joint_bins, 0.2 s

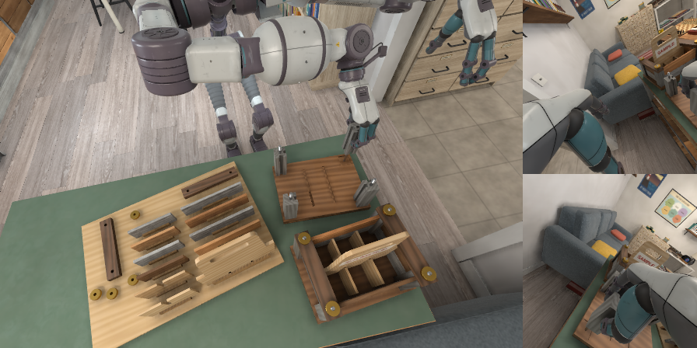R joints 141 4 -100 98 65 -88 103, 713 233 906, 2 -1 -100, 99 -13 2, 30, tips 21 32 153, 33 82 154, 8 81 155. L joints 84 71 -13 110 71 -94 24, 679 498 1045, 0 1 -100, -100 -1 0, 119, tips 21 14 152, 30 -130 154, 6 -130 154. Torso joints 276. Camera 1088 -155 1523, -49 11 -86, 34 94 -7

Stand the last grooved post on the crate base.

123 127 121 129 122 132 134 32 128 128 128 128 128 128 128 128 128 130 128 128 128 128 127 128 255 128 128 128 128 128 128 128 128 128 125
